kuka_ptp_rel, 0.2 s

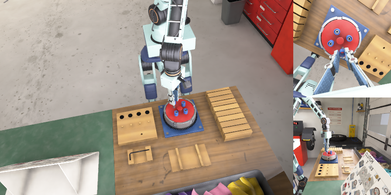R joints -28 26 -38 120 24 42 -71, 439 -30 136, 0 0 -100, 71 -70 0, 18. Torso joints 430. Base. Camera 1024 -134 903, -63 -2 -77, 13 98 -13

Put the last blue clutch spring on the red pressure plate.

PTP_REL {A1 0.54, A2 0.56, A3 0.48, A4 0.08, A5 0.52, A6 -0.60, A7 -0.52}
GRIP(8.2)
